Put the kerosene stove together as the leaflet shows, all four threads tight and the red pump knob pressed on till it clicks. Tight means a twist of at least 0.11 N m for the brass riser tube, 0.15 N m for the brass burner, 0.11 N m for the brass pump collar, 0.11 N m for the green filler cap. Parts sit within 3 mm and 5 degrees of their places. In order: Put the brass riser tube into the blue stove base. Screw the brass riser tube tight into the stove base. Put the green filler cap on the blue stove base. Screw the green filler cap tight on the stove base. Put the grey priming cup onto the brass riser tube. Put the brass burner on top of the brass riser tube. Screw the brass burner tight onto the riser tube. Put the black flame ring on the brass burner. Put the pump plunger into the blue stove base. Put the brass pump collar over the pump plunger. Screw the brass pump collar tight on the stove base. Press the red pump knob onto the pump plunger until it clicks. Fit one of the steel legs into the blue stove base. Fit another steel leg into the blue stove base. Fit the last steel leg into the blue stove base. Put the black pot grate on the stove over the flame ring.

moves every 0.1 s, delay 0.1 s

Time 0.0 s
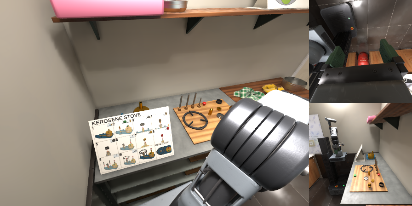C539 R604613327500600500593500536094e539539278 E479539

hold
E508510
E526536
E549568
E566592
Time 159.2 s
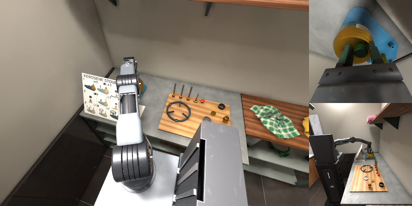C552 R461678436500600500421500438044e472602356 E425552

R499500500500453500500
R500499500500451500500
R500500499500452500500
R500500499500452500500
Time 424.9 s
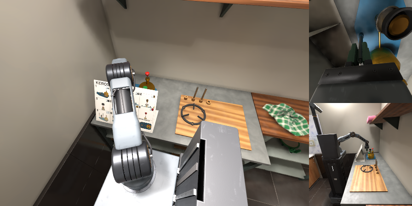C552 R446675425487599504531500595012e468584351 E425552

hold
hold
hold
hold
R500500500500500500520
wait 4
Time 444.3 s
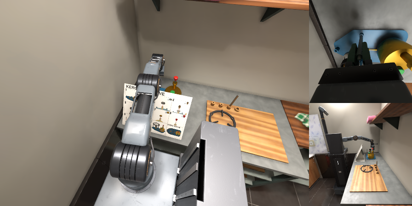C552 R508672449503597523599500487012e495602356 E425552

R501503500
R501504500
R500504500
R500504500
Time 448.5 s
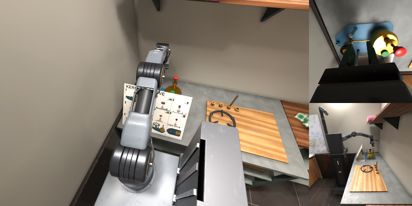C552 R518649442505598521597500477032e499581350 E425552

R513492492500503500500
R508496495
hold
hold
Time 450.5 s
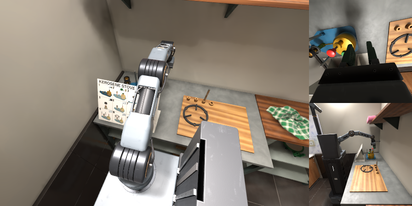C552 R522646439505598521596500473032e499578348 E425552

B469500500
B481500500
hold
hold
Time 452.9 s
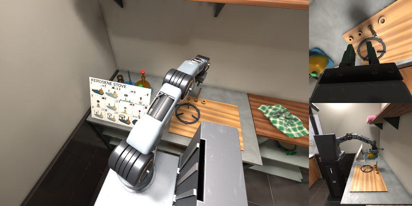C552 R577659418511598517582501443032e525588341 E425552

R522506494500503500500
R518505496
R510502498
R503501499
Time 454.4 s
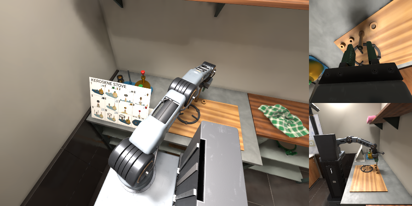C552 R585669415512598517580501440032e529597341 E425552

R499516500
R499514500
R499510500
R500508500
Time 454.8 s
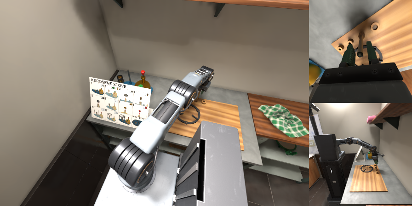C552 R584675415512598517580501440032e530601342 E425552

hold
hold
hold
hold
R500500500500500500495
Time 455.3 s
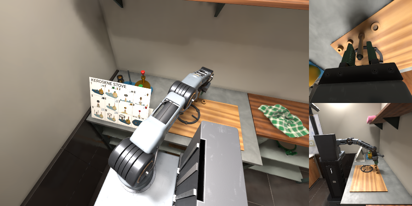C552 R584676415512598517580501440032e530602342 E425552

hold
hold
R500500500500500500495
hold
R500500500500500500495
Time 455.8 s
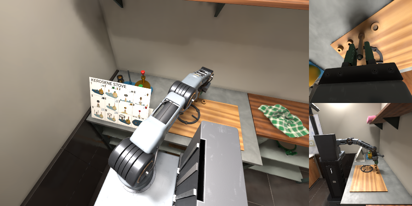C552 R584676415512598517580501440023e530602342 E425552

hold
R500500499500500500495
hold
R500500500500500500496
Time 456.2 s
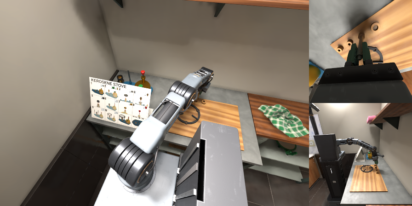C552 R584676415512598517580501440013e530602342 E425552

hold
hold
hold
hold
R500490500
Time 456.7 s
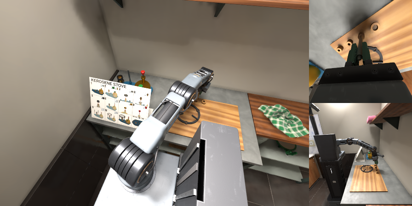C552 R584676415512598517580500440013e530602342 E425552

R500480501
R499474500
R496473500
R494472500
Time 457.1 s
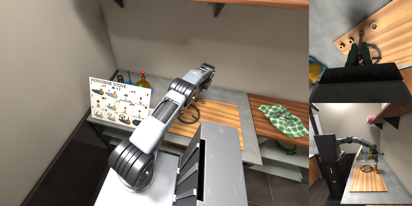C552 R584666415512598517580501440013e529595341 E425552

R492472500
R488473501500496500500
R483474503500492500500
R480478503500488500500
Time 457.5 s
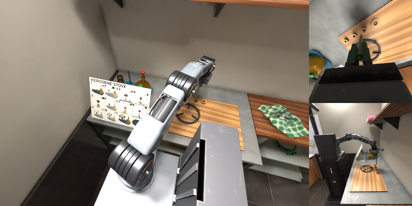C552 R578655416511598518584501445013e526585340 E425552

R478481502500486500500
R479485501500486500500
R482488500500488500500
R485492499499492500500
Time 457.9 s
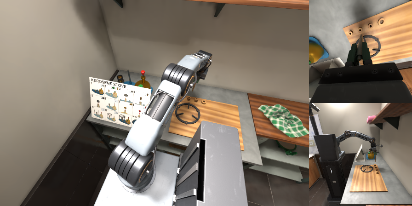C552 R570648416508598520593500463013e521576338 E425552

R488493500499495500500
R493495500500497500500
hold
R500500500
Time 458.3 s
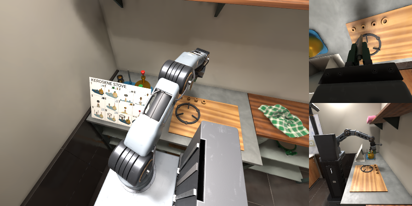C552 R566646416507598520595500468013e520573337 E425552

hold
hold
hold
B503500500
B512500500
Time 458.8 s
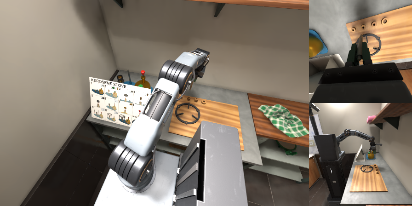C552 R566646416506598520595500468013e519574338 E425552

B524500501
B537500501
B547500501
B555500501
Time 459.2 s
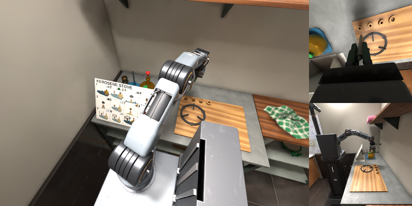C552 R566646416506598520595500468013e519574338 E425552

B560500501
B563500501
B562500501
B558500501
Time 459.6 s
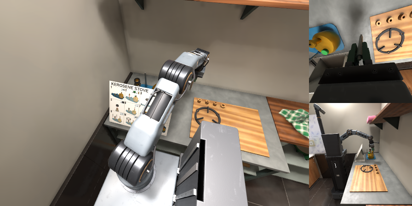C552 R566646416507598520595500468013e520574337 E425552

B551500501
B542500501
B531500501
B519500500
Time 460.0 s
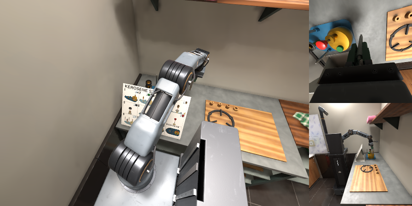C552 R566646416507598520595500468013e520574337 E425552

hold
hold
hold
hold
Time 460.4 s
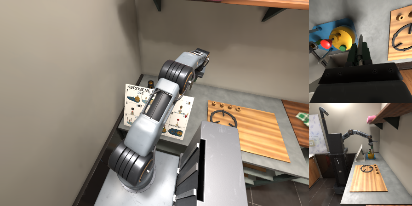C552 R566646416506598520595500468013e519574338 E425552

hold
hold
R491494497500496500500
R481489495500491500500
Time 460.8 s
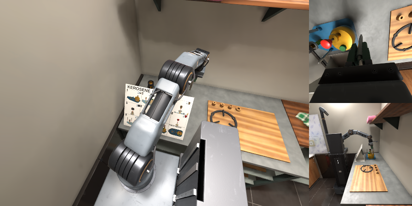C552 R565646416506598520595500470013e519572337 E425552

R474486494500487500500
R470486495500483500500
R467487498500482500500
R463489501500482500500
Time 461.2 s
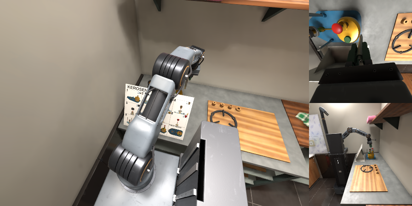C552 R552640414502598521600500493013e513563333 E425552

R462491504499482500500
R462492506499483500500
R462493509500482501500
R462496511500482501500
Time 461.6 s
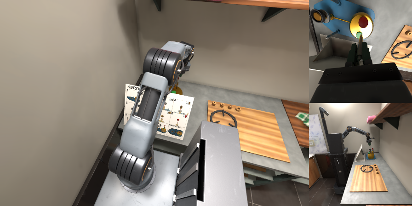C552 R535637417496598520598500521013e506559333 E425552

R463497514500483500500
R461498516500482500500
R460498516501482500500
R461499516500483500500
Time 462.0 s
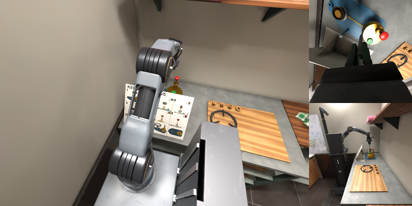C552 R518636423491598518589500546013e500561337 E425552

R461500516500482500500
R460500516500482500500
R461501516500483501500
R463502515500483501500
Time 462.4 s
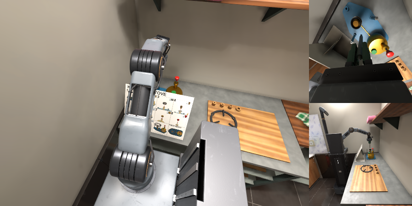C552 R501636430486598515573500568013e494566342 E425552

R463503515501484500500
R462505515501485500500
R466509513500485500500
R471514513500486500500
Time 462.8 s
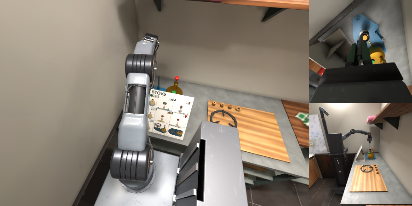C552 R485639437483598511555500584013e488574348 E425552

R477521511500491501500
R483529508500495501500
R490535505501498500500
R494537503501499500500
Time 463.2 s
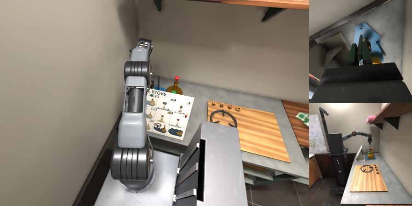C552 R477651441482598510546500589013e485584353 E425552

R497534502
R499528502
R499522500
R499517500
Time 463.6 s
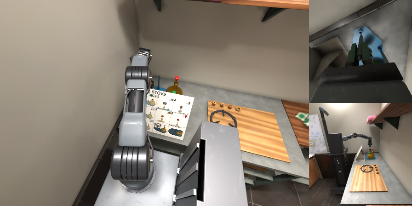C552 R476664441481598510546500589013e484591355 E425552

R499509500
hold
hold
hold
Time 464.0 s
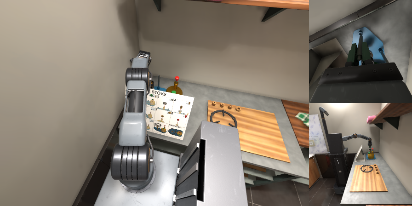C552 R476666441481598510546500589013e484592355 E425552

R500500500
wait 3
R499500499
hold
R499501499
R499502499
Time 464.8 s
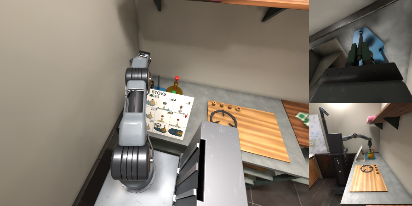C552 R476667441481598510546500589013e484592355 E425552

R499502499
R499502499
R499501499
hold
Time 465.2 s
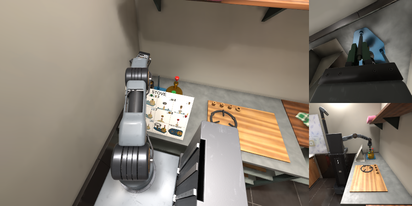C552 R475668441481598510546500589013e484592355 E425552

R499500500
hold
hold
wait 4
R500500500
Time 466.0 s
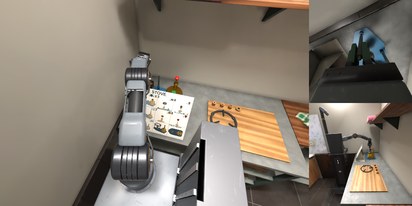C552 R475668441481598510546500589013e484592355 E425552

R499501500
R499502500
R500503500
R501503500
R501503499
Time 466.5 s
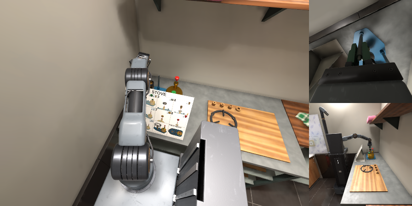C552 R475669441481598510546500589013e484593356 E425552

R500503499
R500503500
R500503500
R500502500
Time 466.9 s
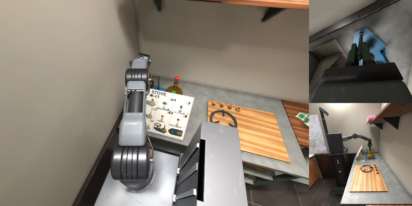C552 R475671441481598510546500589013e484594356 E425552

hold
R500500499
R500500499
hold
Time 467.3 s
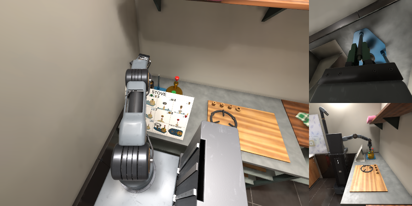C552 R475671441481598510546500589013e484594356 E425552

hold
R500500500499500500500
hold
hold
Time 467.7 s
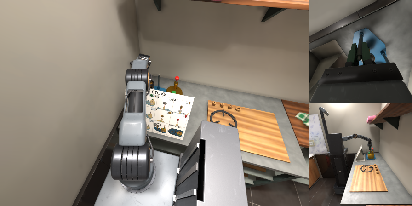C552 R475672441481598510546500589013e484595356 E425552

hold
hold
R500501500
R500503500
R500504499
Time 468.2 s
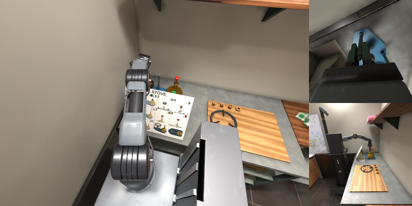C552 R475672441481598509546500589013e484595356 E425552

R500504499
R500504500
R500505500
R500505500
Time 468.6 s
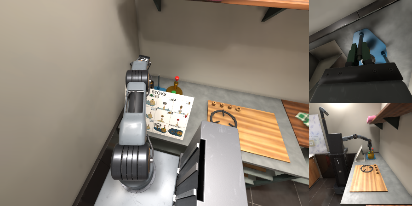C552 R475674441481598509546500589013e484597356 E425552

R500503500
R500503499
hold
R501501499
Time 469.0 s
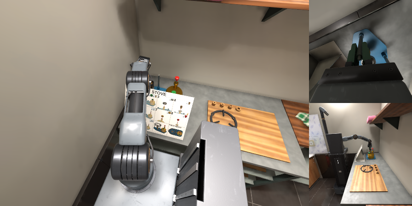C552 R475676441481598510546500589013e484597357 E425552

hold
hold
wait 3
R500502500500500499515
hold
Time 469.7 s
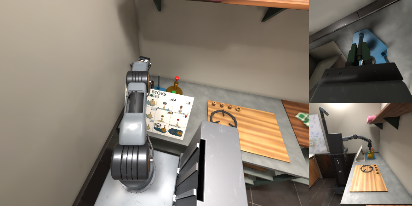C552 R475676441481598510546500589013e484597357 E425552

hold
hold
R500500500
hold
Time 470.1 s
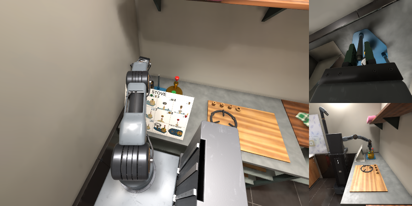C552 R475676441482598510546500589028e484597356 E425552

hold
hold
R500494500
R500487500
